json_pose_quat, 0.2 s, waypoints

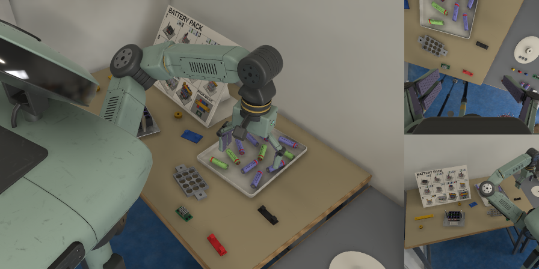R 519 -214 252, 0 0 -100, 0 -100 0, 120. Base. Camera -123 -464 925, 64 38 -67, 51 -86 0
{"arm": {"position": [0.519, -0.214, 0.252], "rotation": [0.000, 1.000, 0.000, 0.000], "gripper": 0.120}, "base": [0.000, 0.000, 0.000]}

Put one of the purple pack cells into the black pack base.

{"arm": {"position": [0.519, -0.213, 0.253]}, "base": [0.004, -0.034, 0.027]}
